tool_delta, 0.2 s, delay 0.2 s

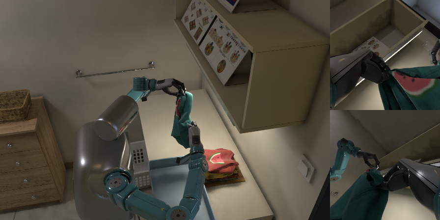R 92 935 1117, -8 26 96, 8 -96 27, 0, tips 13 38 126, 18 49 125, 5 49 125. L 57 845 1259, 78 61 -12, -61 79 9, 2, tips 13 -39 123, 22 -54 125, 5 -57 124. Base. Camera 1378, -2 60 80, 100 3 0

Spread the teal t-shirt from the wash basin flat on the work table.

R500526478506485494500t504523491i502488495m500494497 L491502499500499501498t503486495i499508497m500504498
